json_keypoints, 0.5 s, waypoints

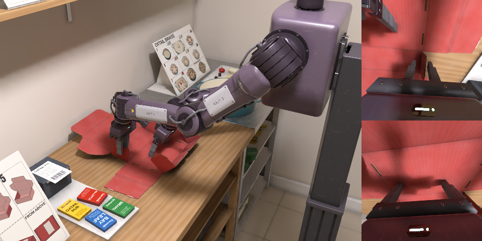R 551 -18 18, 38 0 -93, -1 100 0, 105. L 630 119 61, 9 1 -100, -3 100 0, 30. Base. Camera -135 1123 885, 40 -78 -49, -88 -47 2
{"right": {"points": [506.1, -18.2, 128.7, 551.8, -80.4, 17.5, 550.8, 44.9, 17.6]}, "left": {"points": [619.0, 118.4, 180.0, 629.0, 144.5, 60.6, 630.6, 94.2, 60.4]}, "base": [0.0, 0.0, 0.000]}

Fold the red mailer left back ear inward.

{"right": {"points": [506.7, -20.7, 120.3, 551.7, -83.4, 9.0, 551.5, 42.0, 9.0]}, "left": {"points": [634.0, 120.1, 168.7, 646.2, 145.6, 49.3, 647.7, 95.2, 49.4]}}
